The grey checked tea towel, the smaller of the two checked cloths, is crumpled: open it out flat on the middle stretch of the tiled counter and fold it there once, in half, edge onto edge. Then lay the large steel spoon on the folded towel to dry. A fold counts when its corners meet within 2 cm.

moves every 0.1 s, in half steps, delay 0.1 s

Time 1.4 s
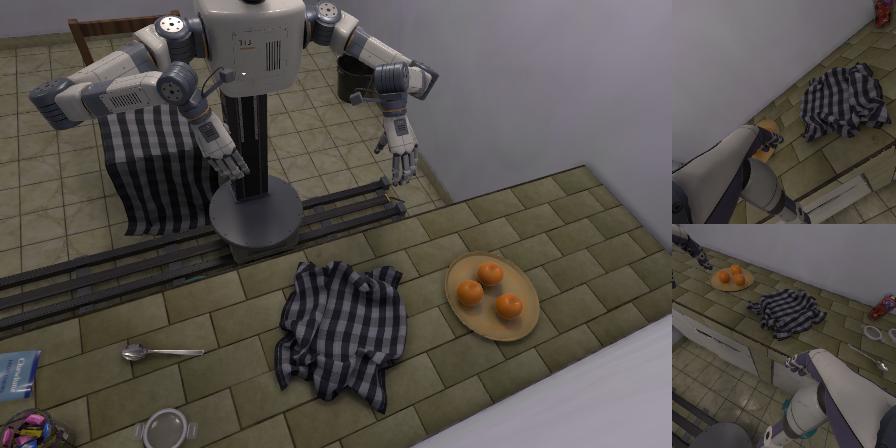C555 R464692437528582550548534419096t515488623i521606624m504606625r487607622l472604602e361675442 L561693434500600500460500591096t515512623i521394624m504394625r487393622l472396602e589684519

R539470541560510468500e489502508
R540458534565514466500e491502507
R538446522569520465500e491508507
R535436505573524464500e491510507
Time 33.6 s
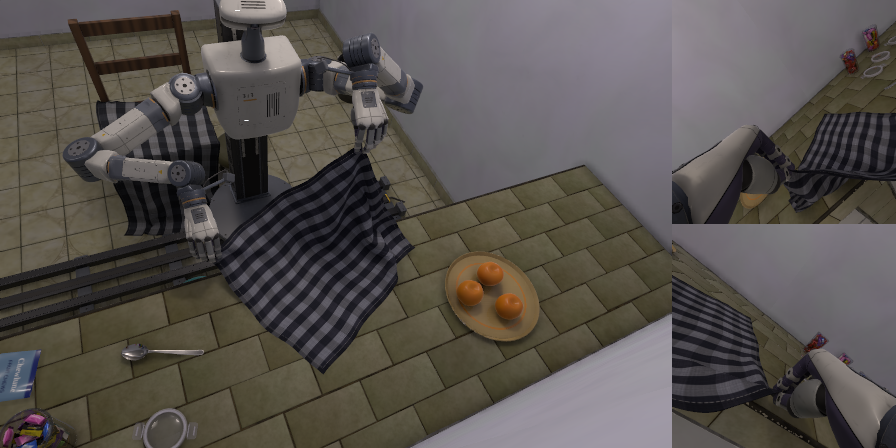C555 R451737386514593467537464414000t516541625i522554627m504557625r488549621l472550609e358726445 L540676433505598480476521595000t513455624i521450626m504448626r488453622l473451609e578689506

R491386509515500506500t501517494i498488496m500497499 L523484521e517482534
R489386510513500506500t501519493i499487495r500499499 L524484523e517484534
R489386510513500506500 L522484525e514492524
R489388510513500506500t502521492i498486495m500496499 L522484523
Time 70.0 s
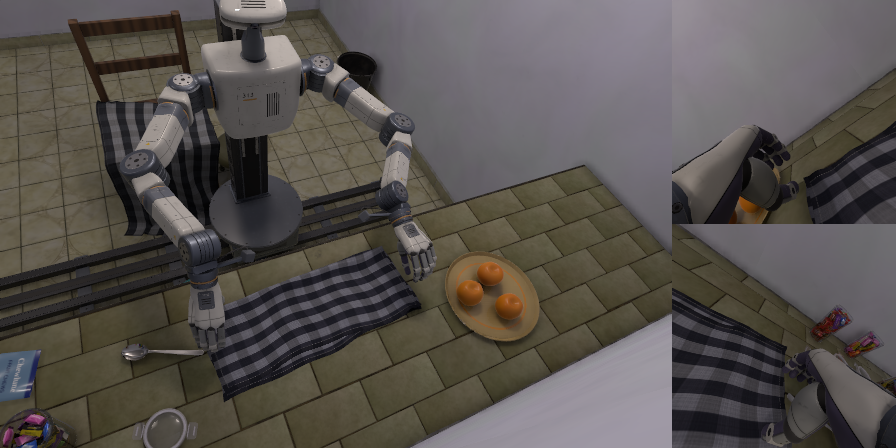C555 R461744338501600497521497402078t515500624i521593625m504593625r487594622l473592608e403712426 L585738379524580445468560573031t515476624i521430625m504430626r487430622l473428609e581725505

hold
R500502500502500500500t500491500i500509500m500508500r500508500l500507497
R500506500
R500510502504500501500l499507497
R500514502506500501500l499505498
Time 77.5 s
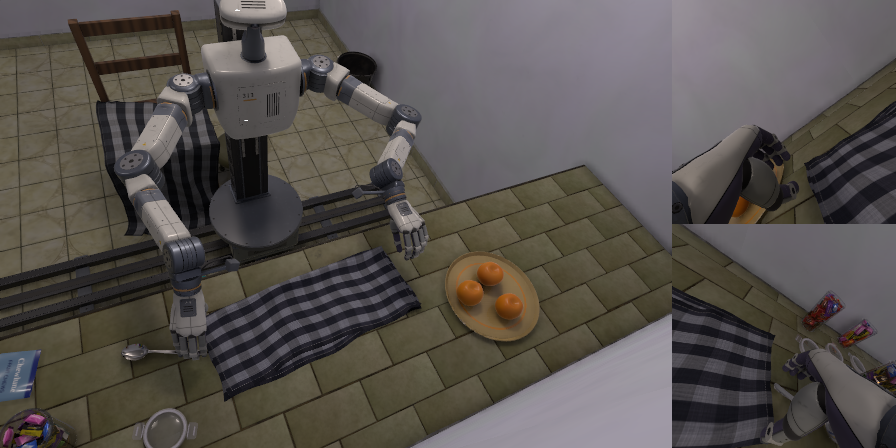C555 R447746333500600497512497401073t515504625i521591626m504593625r487594622l472595607e399712426 L577731397520586454465550579031t515476624i521430625m504430626r487430622l473428609e589720515

R415484471498510500500t500510500i500489500m500488500r500489500l500488502e478486503 L460470593524500510500
R421496472500506500500t500512500i500488500m500488500r500488500l500484501 L458472594524502510500
R423506473500504500500t500512500i500487500m500488500r500488500l500486501 L460474593522502509500
R434512478t500510500i500488500m500488500r500488500l500488500 L463478585519500507500
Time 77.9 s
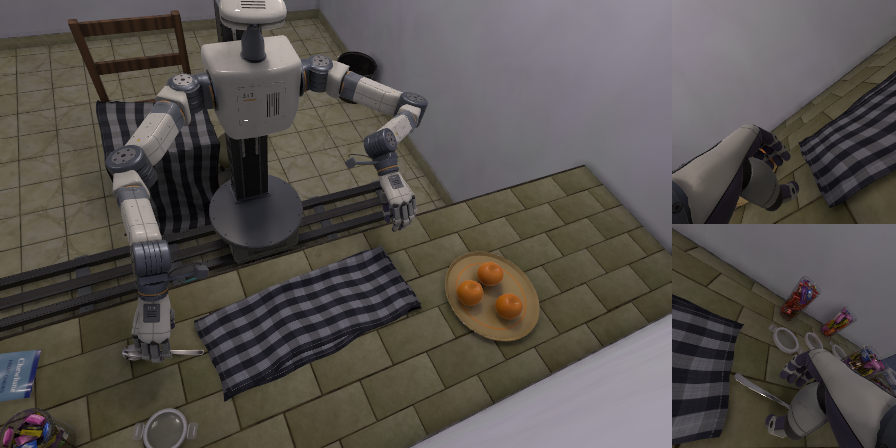C555 R430745327500600497507497400046t515516625i521577625m504579625r487580622l472578609e395711427 L568726417514594468463535586031t515476624i521430625m504430626r487430622l473428609e593714523

R444510480t500509500i500495500m500490500r500489500l500494500 L469480572515500506500
R459508486t500502500i500495500m500495500r500495500l500496500 L476486554511500506500
R472508492t500503500m500497500r500497500 L485492537509500505500
R487504494t500504499i500497500 L493496517
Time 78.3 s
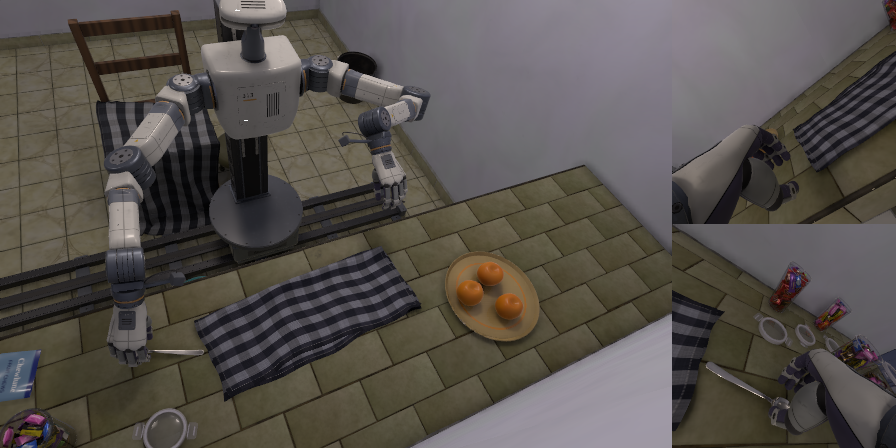C555 R422746324500600497507497400032t515523625i521570625m504570625r487570622l472572609e394712427 L563723429511596475461527588031t515476624i521430625m504430626r487430622l473428609e594712527

Rt500502500 L497498507
Rt500505499i500497500m500498500
Rt499500500i501500500m499500500
Rt500499500i500501500
R500504500t500498500m500501500
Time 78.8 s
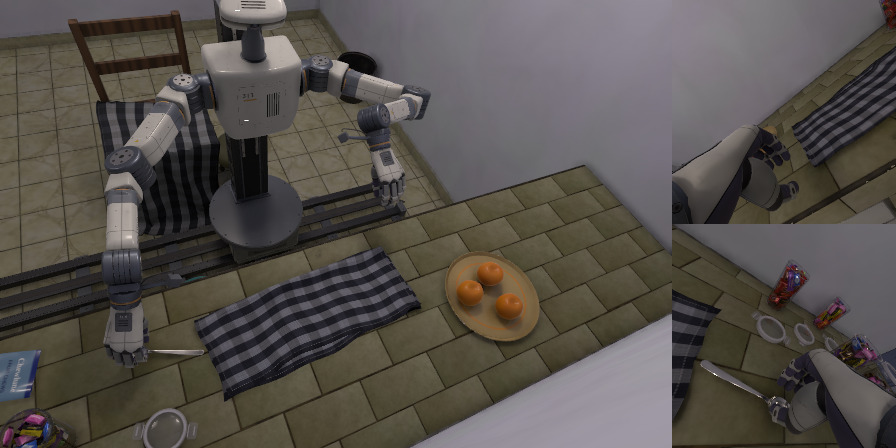C555 R421747323500600497507497400026t515527624i521567625m504568625r487569622l472571609e394712427 L563722431510597476461526589031t515476624i521430625m504430626r487430622l473428609e594712527

R500510500
R500520502
R500526502
R500532502
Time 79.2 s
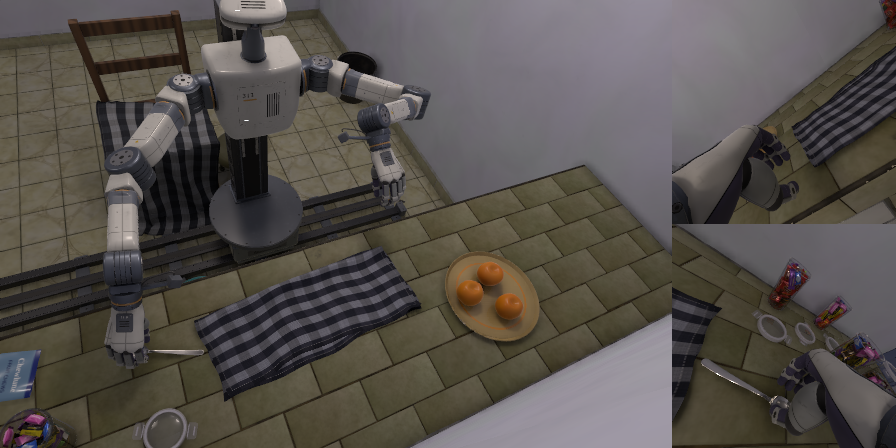C555 R421749324500600497507497400028t515525624i521568625m504568625r487569622l472571609e394713427 L563722430510597476461526589031t515476624i521430625m504430626r487430622l473428609e594712527

R500534500
R500526500498500500500
R500518500
R500510502
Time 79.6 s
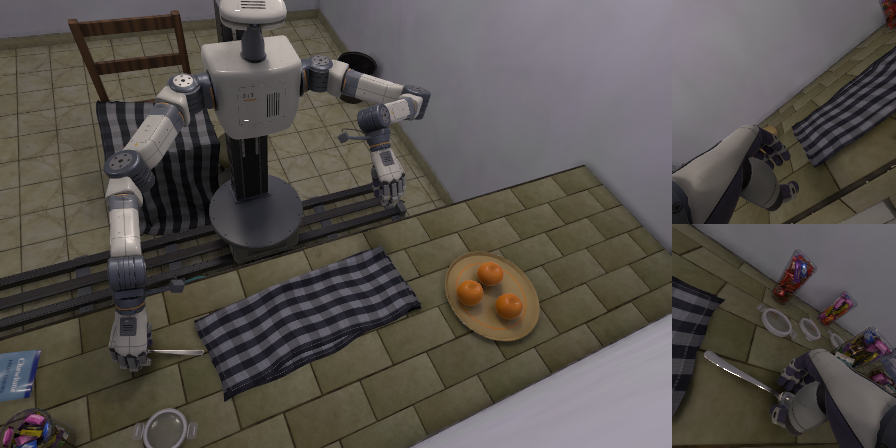C555 R421755324500600496507496400028t515525624i521568625m504568625r487569622l472571609e392717428 L563722430510597476461526589031t515476624i521430625m504430626r487430622l473428609e594712527

hold
R500500500
hold
hold
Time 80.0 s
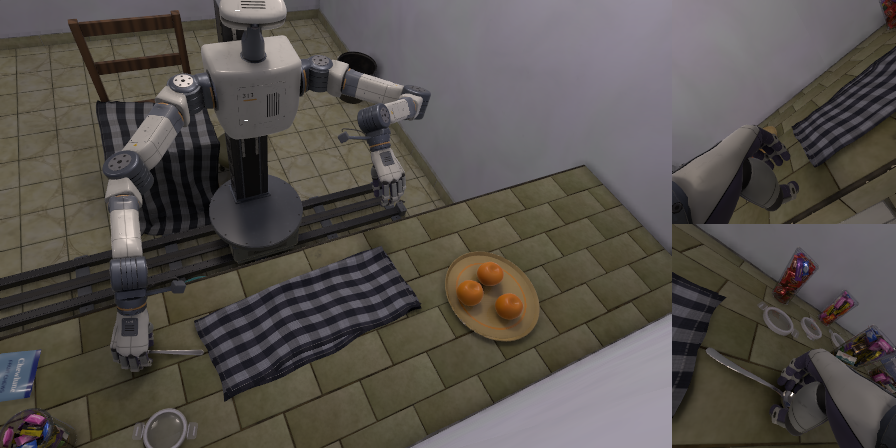C555 R421756324500600496507496400028t515525624i521568625m504569625r487569622l472571609e392717428 L563722430510597476461526589031t515476624i521430625m504430626r487430622l473428609e594712527

Rt500503500i500496500m500496500r500496500l500496500
Rt500504500i500495500m500495500r500494500l500495500
Ri500495500m500495500l500494500
Rt500503500i500495500m500495500r500494500l501494500
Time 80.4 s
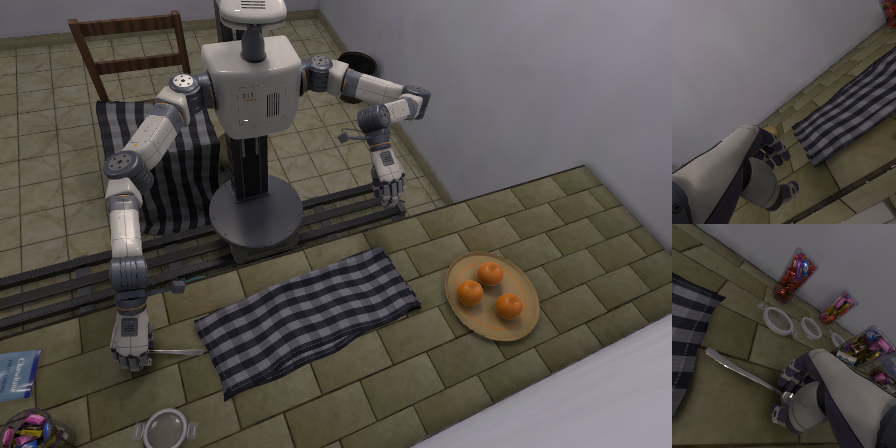C555 R421756324500600496507496400023t515527624i521565625m504566625r487566622l472568609e392717428 L563722430510597476461526589031t515476624i521430625m504430626r487430622l473428609e594712527

Rt500503500i500495500m500495500r500494500l501494500
Rt500503500i500495500m500495500r500494500l500494500
Rt500504500i500494500m500494500r500494500l500494500
Rt500499500i500494500m500494500r500494500l500494500
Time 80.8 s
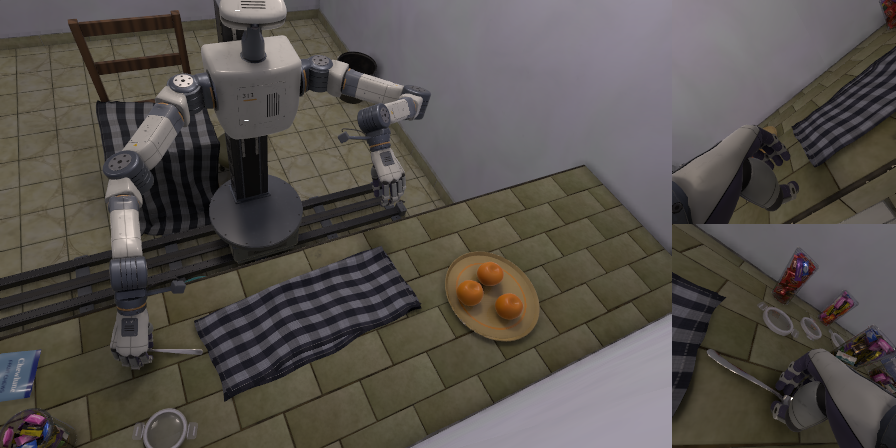C555 R421756324500600496507496400013t515531624i521559626m504559626r487558622l472560610e392717428 L563722430510597476461526589031t515476624i521430625m504430626r487430622l473428609e594712527

Ri500494500m500494500r500494499l500494500
Ri500494499m500494499r500495499
Rt500506499i500498499m500499499
Rt500511498i500497498m500499499
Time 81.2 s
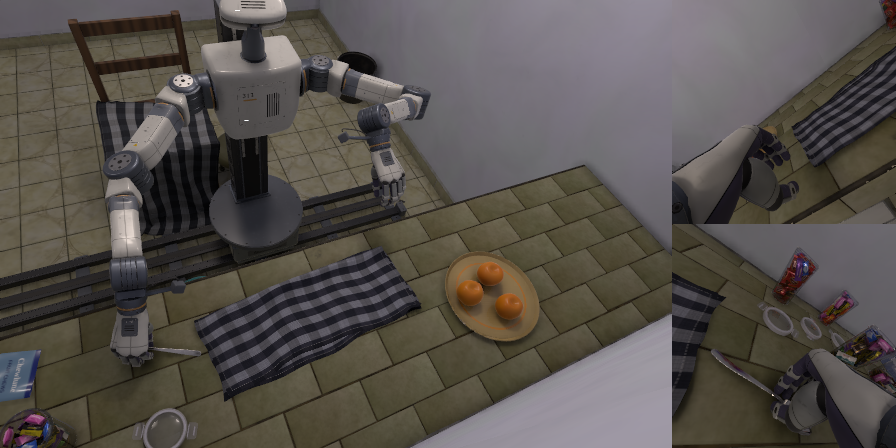C555 R421756324500600496507496400008t515529624i521552626m504553626r487553622l472554610e392717428 L563722430510597476461526589031t515476624i521430625m504430626r487430622l473428609e594712527

Rr501497500l500497500
R500494500i500497499
R500484500i500497499m500497499r500497500
R500472500i500498500
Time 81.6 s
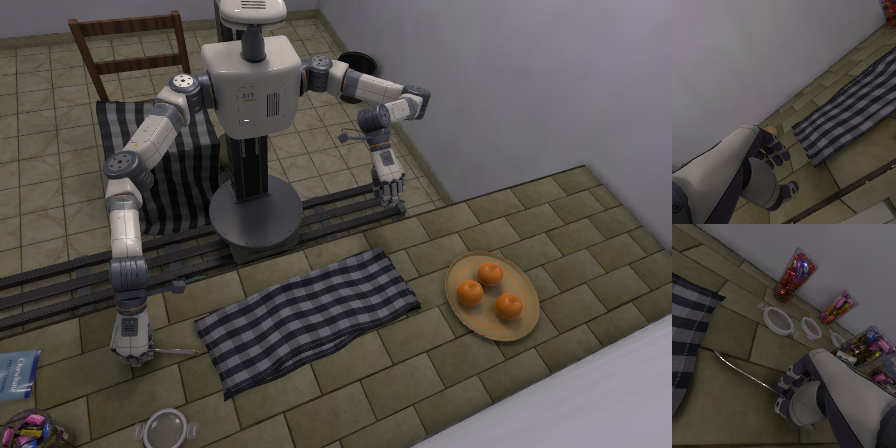C555 R421756324500600496507496400000t515538623i521550624m504552625r488549622l472551610e392717428 L563722430510597476461526589031t515476624i521430625m504430626r487430622l473428609e594712527

R500466500t501505499i500498500l500499500 L500500500
R500462500i500497500m500499500r500499500
R500462500t501506499i499496499
R500472500t500506498i499495498m500498499
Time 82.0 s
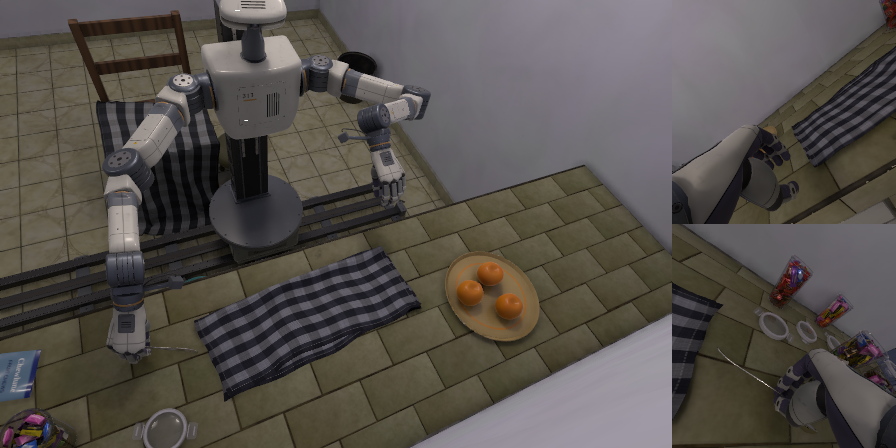C555 R421748324500600496507496400000t516539623i521550625m504551625r487547621l472549610e393713427 L563722430510597476461526589031t515476624i521430625m504430626r487430622l473428609e594712527

Rt501508498i499495498
Rt501507497
Rt501508497i500495498m500498499
R502500500t501508497
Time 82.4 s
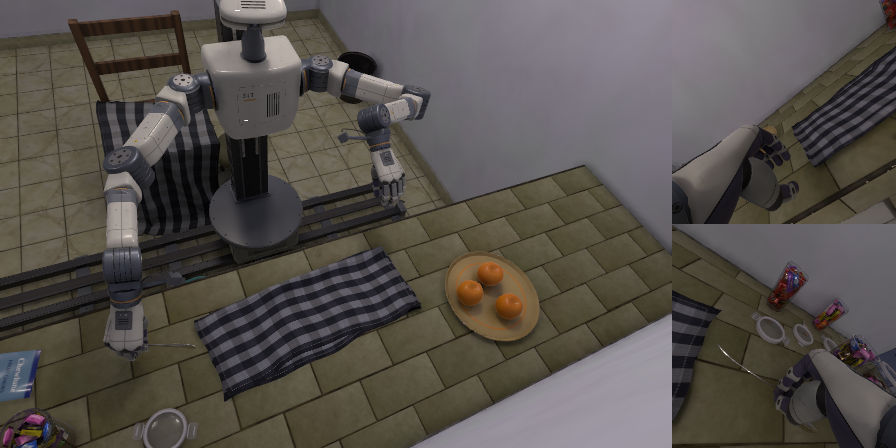C555 R421746324500600496507496400000t515541623i521549625m504550624r487547621l472549610e393712427 L563722430510597476461526589031t515476624i521430625m504430626r487430622l473428609e594712527

R511498504498500498500i500493497
R522494509496498499500t502508497
R537488517491494497500t502509497e471498507
R554484522487492496500m500498499
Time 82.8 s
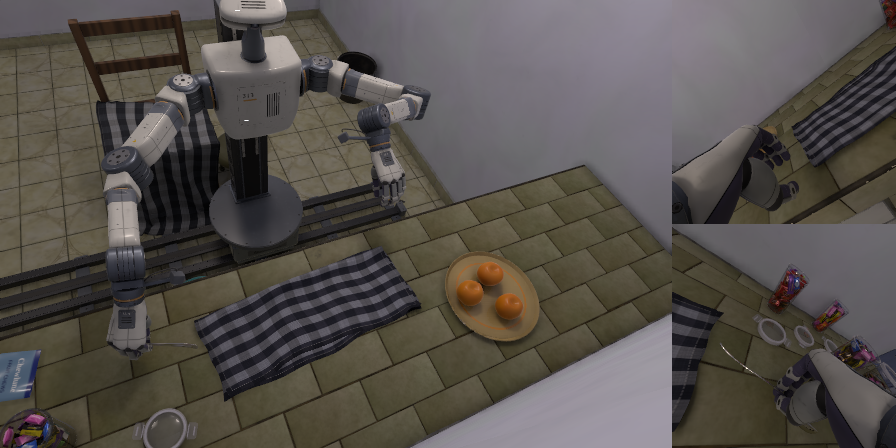C555 R424745325501600494508494400000t515541622i522549625m504549624r487547621l472549610e390713428 L563722430510597476461526589031t515476624i521430625m504430626r487430622l473428609e594711527

R573480529483490495500
R590476535481488495500t502509497i498493497
R597474538479488495500m500497499
R599472539477488493500t502510496
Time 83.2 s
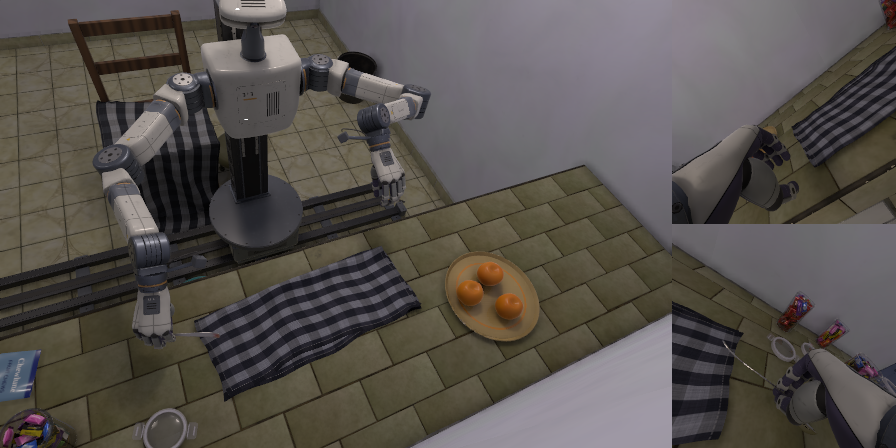C555 R437741330504599483514483402000t515542622i522549625m504549624r487547621l472549610e386714429 L563722430510597476461526589031t515476624i521430625m504430626r487430622l473428609e594711527

R597478540477486493500i499492497e500502500 Le500502500
R599484539479486493500t502511496e508502497
R599494539479486493500i499491496
R601502539477486493500m501497499
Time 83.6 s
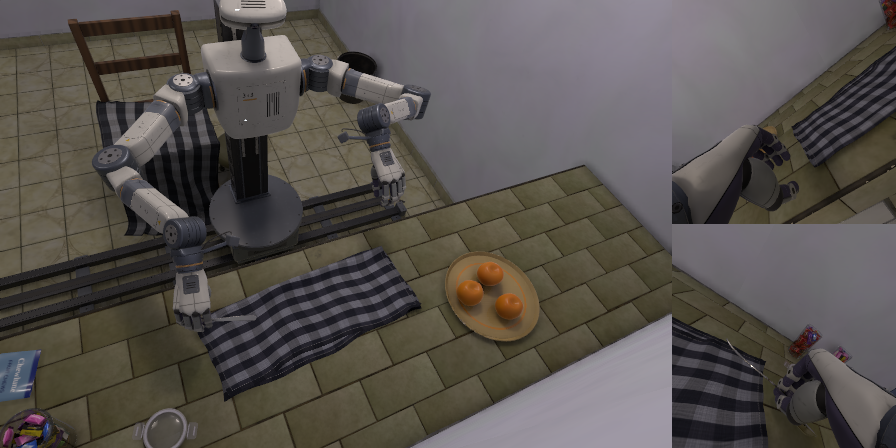C555 R460736338512594467522465409000t514542622i521550625m504549624r487547621l472549610e387715429 L563722430510597476461526589031t515476624i521430625m504430626r487430622l473428609e594711527

R599514539477486493500t503511496
R597520540479488493500
R597524540479488493500i500491497e537528492
R595524538477488493500e538528494
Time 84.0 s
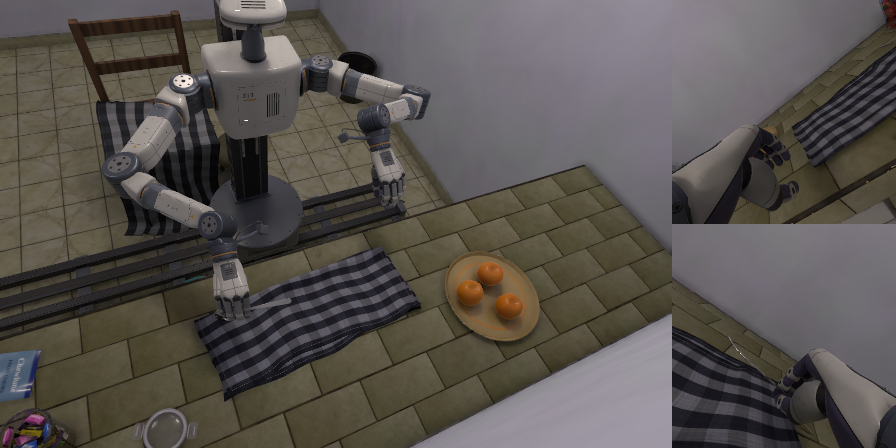C555 R482739346520586453528449418000t514542622i520550625m504548624r487547621l472549610e393721428 L563722430510597476461526589031t515476624i521430625m504430626r487430622l473428609e594711527

R584526533479488495500
R571530527483490497500t502512496i499490496
R551532516489492496500
R532536509493496497500
